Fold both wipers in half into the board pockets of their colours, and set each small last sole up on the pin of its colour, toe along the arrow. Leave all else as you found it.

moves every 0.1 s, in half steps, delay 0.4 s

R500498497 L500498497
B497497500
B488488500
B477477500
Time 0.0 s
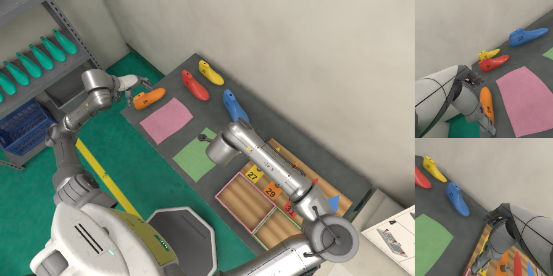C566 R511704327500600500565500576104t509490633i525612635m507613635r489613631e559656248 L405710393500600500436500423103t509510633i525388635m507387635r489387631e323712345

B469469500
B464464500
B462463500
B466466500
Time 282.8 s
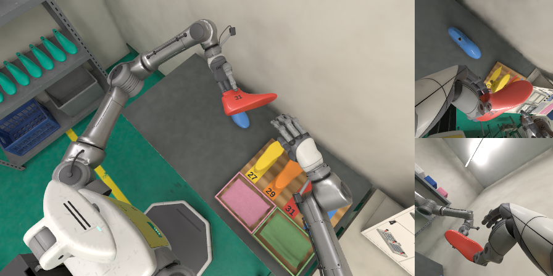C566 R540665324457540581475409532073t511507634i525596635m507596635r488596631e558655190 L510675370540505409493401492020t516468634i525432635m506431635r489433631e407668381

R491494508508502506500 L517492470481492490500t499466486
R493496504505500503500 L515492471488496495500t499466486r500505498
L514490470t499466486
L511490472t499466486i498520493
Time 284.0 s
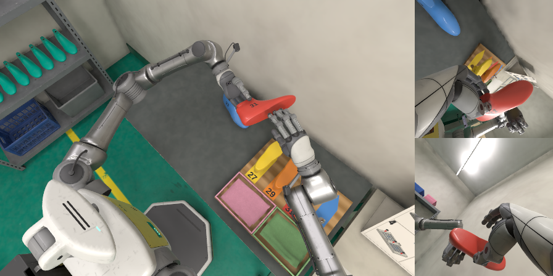C566 R537663328455526586484403521073t511507634i525596635m507596635r488596631e560660195 L521671356548475416481404518020t516468634i525433635m506431635r489433631e406680381

Lt498467486
R494496500 L494496500t498467486
Lt498467486
Lt498467486
Lt498467486
Lt498467486
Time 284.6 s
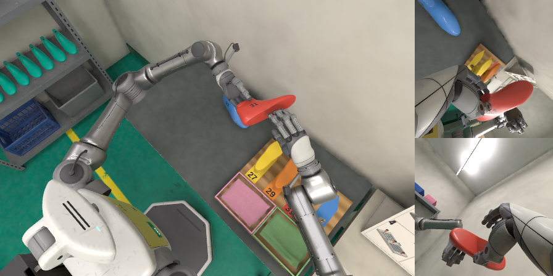C566 R537663328455526586484403521073t511507634i525596635m507596635r488596631e560660195 L521671356548475416481404518020t516468633i525432635m506431635r489433631e406680381

R493500504500502500500t500498500i500502500m500502500r500502500 Lt498467486
R477508519504508502500 Lt498467486
R465516536508512503500i500501500m500501500r500501500 Lt498467486
R465516543i500499500 Lt498467486i497520492
R472510545t500501500m500498500r500499500 Lt497467486
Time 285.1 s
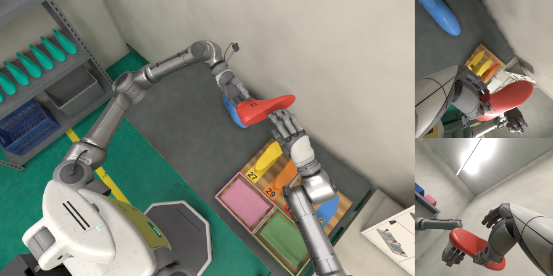C566 R537663328455526586484403521073t511507634i525596635m507596635r488596631e560660195 L520671356548475416481404518020t516468633i525432635m506431635r489433631e406680381

R478506539t500502500m500499500e506512544 Lt497467486
R481504530t500508500i500496500m500498500r500497500e504508536 Lt497467486
R487502519t500501500i500497500m500498500e502508527 Lt497467486
R492500512t500502500e501506520 Lt497467486
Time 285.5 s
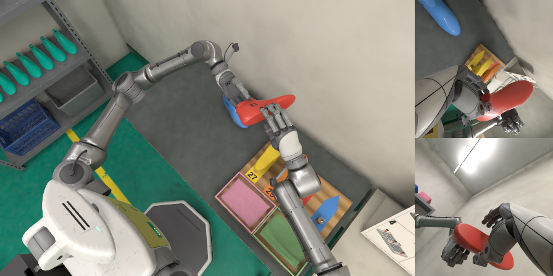C566 R531666337460522589487402518075t511505634i525597635m507597635r488598631e562666203 L520671356548475416481404518020t516468633i525433635m506431635r489433631e406680381

R494500505500502500500t500508499i500494500m500495499 Lt497467486
Rt500499500i501500500m500499500 Lt497467486
Ri500501500 Lt497467486r501505498
Rt500501500i500498500m500498500r500498500 Lt497467486
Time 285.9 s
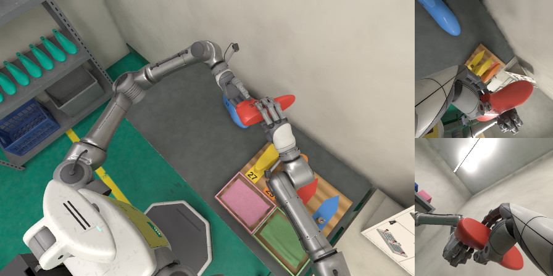C566 R529667342460522589487402518069t512509634i525594635m507595636r488595631e563667208 L520672356548475416481404518020t516468633i525433635m506431635r489433631e406680381

Rt501503500i500495500m500495500r500495500 Lt497467486
Rm500495500r500495500 Lt497467486r500504499
Rt501504500i500495500m500495500r500495500 Lt496467486
Ri500495500m500495500r500495500 Lt496467486
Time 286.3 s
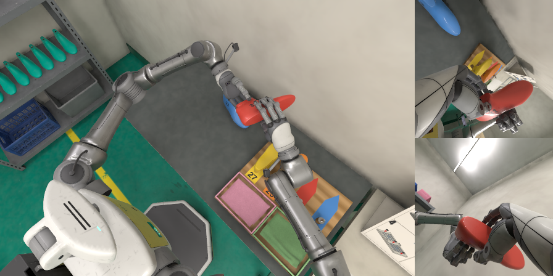C566 R528667343460522589487402518067t512509634i525593636m506593635r488595631e563667209 L520671356548475416480404518020t516468633i525433635m506431635r489433631e406680381

Rt501504500i500495500m500495500r500495500 Lt496467486r500505498
Rt501504500i500495500m500495500r500495500 Lt496467486
Rt501504500i500495500m500495500r500495500 Lt496467486
Rt500499500i500495500m500499500r500495500 Lt496467486r500504499
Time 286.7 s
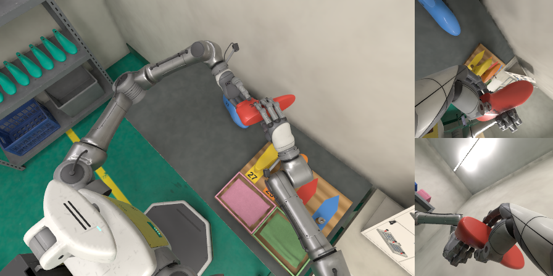C566 R528667343460522589487402518054t513515634i525585636m506586635r488588631e563667209 L520671356548475416480404518020t516468633i525433635m506431635r489433631e406680381

Rt500501500i500499500r500499500 Lt496467486
Rt501510499i499496499m500498499r500499500 L496496498t496467486
Rt502519497i499493498m500495499r500498500 Lt496467486
Rt502522496i499490498m500494499 Lt496467486r500505498
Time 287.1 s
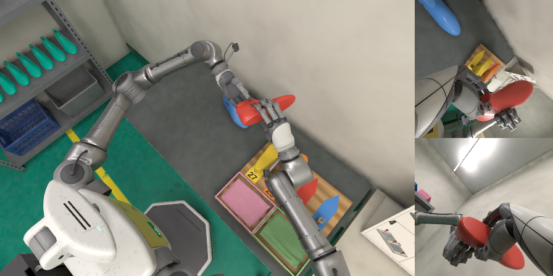C566 R528667343460522589487402518049t513515634i525579636m506582635r488582632e563667209 L520671356548475416481404518020t516468633i525432635m506431635r489433631e406680381

Rt501521496i499489498r500497499 Lt496467486
Rt501521496i499488498m500492498r500496499 Lt496467486
Rt501521496 Lt496467486r500504499
Rt501521496m500493498 Lt496467486
Rt501521496 Lt497476491i498514495m500507497r500503499
Rt501521496 Lt498493498i499504499m500502499r500501500
Rt501521496 L497498500t500501500i500499500m500499500r500500499
Rt501521496 Lr500499500
Rt501521496r500497500 Lt500501500m500499500
Rt501521496 Li500500499r500499500
Rt501522496 Lt500503500i500497500m500497500r500496500
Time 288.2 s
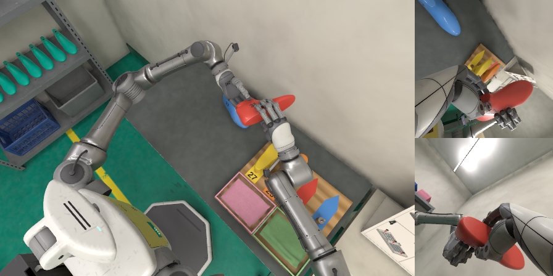C566 R528667343460522589487402518045t513518634i525579635m507581635r488582631e563667209 L520671356548474416480404518021t515469634i525431635m506430635r489433631e406680381

Rt501522496 Lt499506500i500493500m500493500r500492500
Rt501522496 Lt499508500i500489500m500490500r500490500
Rt501522496 Li500493500m500494500
Rt501522496 L496498498m500498500
Rt501522496 Li500501500m500501500r500499501
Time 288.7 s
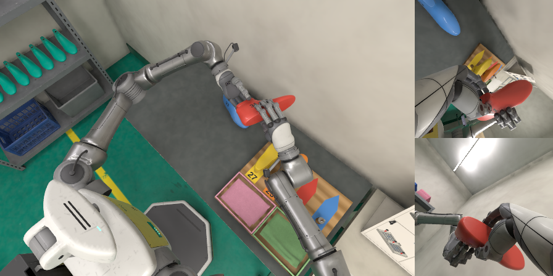C566 R528668343460522589488402518045t513518634i525578635m507580635r488582631e563667209 L520671356548474416480404518027t515471634i525428635m506427635r489429631e406680381

Rt501522496 L496498501t500502500i500499500m500499500r500497501
Rt501522496 L489502512t499503500i500498500m500498500r500497500
Rt501522496 L481506524
Rt501522496 L476510534t500503500i500497500m500498500r500498500
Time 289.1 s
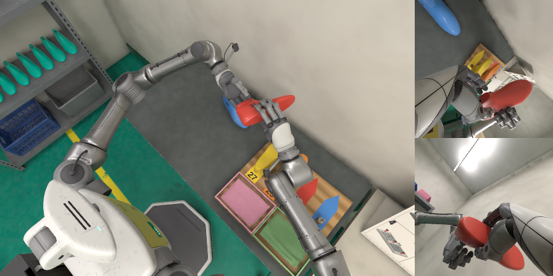C566 R528668343460522589488402518045t513518634i525578635m507580635r488582632e563667209 L520671356548474416480404518042t514478634i525420635m506419635r489420631e406680381

Rt501522496i500490498 L474512538m500498500r500498500
Rt501522496 L474512538t500502500m500498500r500498500
Rt501522496 L477508535
Rt501522496i499490498r500497499 L486504520r500499500
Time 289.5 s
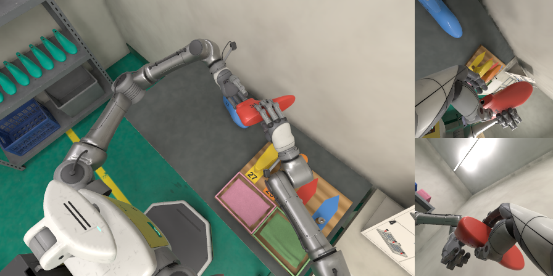C566 R528668343460522589488402518045t513518634i525578635m507580635r488582632e563667209 L517673361548474416480404518047t513481634i525418635m506418635r489417631e404681382

Rt501522496
Rt501522496
Rt501522496
Rt501522496
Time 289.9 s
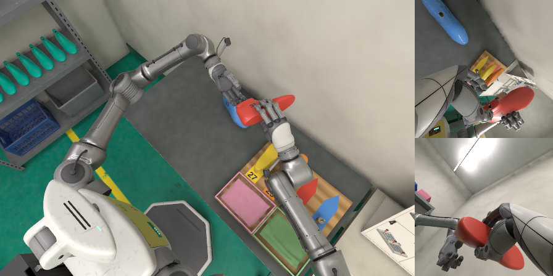C566 R528668343460522589488402518045t513518634i525578635m507580635r488582632e563667209 L513675368548474416480404518050t513483634i525416635m506416635r489415631e402682382

Rt501522496
R500496494499500498500t501522496 L496498501504502499500
R507498489496498495500t501522496m499494499 L495500507510506497500
R512498480491498492500t501522496 L495500512517510496500
R516498473485498489500t501522496 L495500515525514495500
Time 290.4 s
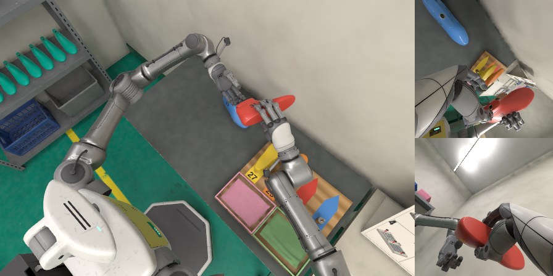C566 R528668343460522589488402518045t513518634i525578635m507580635r488582631e563667209 L513675368548474416480404518051t513483634i525416635m506416635r489415631e402682382

R518498469484496487500t501522496 L493502516529514494500
R519500470484496487500t501522496 L493502519529514494500
R519500470484496487500t501522496 L491502521528516492500
R519500470484496487500t501522496 L493502519528516492500
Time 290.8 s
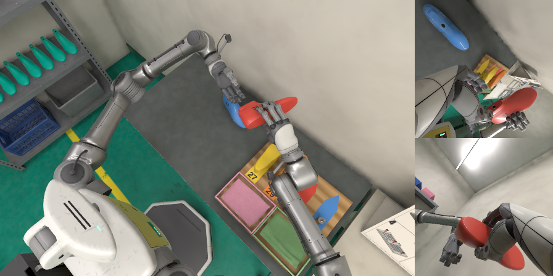C566 R531668339461530587482405525045t513518634i525578635m506580635r488582631e562663204 L512676371541484410478403508051t513483634i525416635m506416635r489415631e405679381

R519498470485498489500t501522496 L494502518529514494500
R518498472484498490500t501522496 L494502518529514494500
R519498473484496487500t501522496 L492502518530516492500
R519498473484496487500t500522496 L492502518529516494500
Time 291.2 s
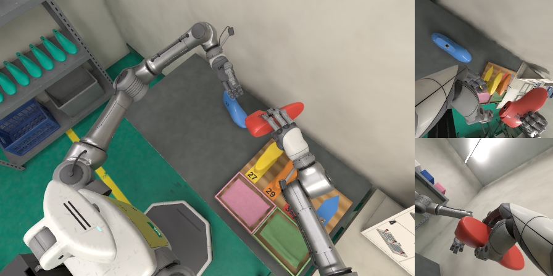C566 R536670332462544581472411536045t513518634i525578635m506580635r488582631e560656198 L511678376530502405473404490051t513483634i525416635m506416635r489415631e410673380

R518498472484496487500t500522496 L493500516528514492500t500499500m500501500r500501500
R519498470484496487500t500522496e492466497 L492502515528514492500e510478494
R518500472484496487500t500522496 L492502515529514494500
R518504472482496489500t500522496 L493506514530516492500
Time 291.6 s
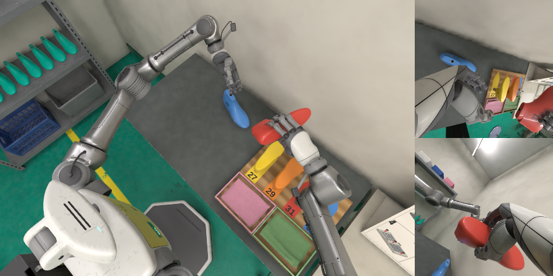C566 R541671327464556575465417545045t513518634i525578635m506580635r488582631e558651194 L510680379520520404467409474051t513483634i525416635m506416635r489415631e413669379

R521508469482496489500t500522496 L496510511530516492500
R522508468484496487500t500522496 L499510508529516494500
R523510465483496486500t500522496 L500510506529516494500i500501500
R521510466481498487500t500522496 L500510506529514491500
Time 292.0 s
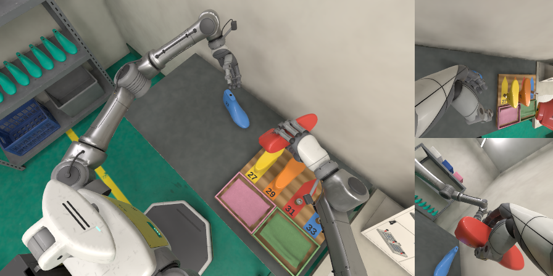C566 R546673319468569565456428554045t513518634i525578635m506580635r488582631e556643191 L508682384510542410457420458049t513482634i525416635m506417635r489416631e415664378

R520510468482498489500t500522496 L498510507529514491500
R520508468484496487500t500522496 L498512507529516494500
R522508468484496487500t500522496 L499512508529516494500
R521512466481496487500t500522496 L501512507529514491500
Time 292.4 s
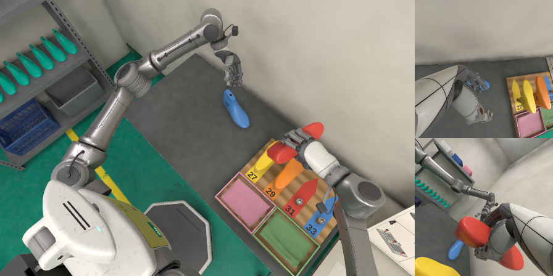C566 R552676312474580555449441562045t513518634i525578635m506580635r488582631e554640189 L509685386502561421448433447049t513482634i525417635m506417635r489416631e415664378

R520510468481496487500t500522496 L498512507529514491500
R518510469484496487500t500522496 L497512505529516494500
R521510469484496487500t500522496 L497512505529516494500
R522510468483496486500t500522496e496484511 L498514507529516494500
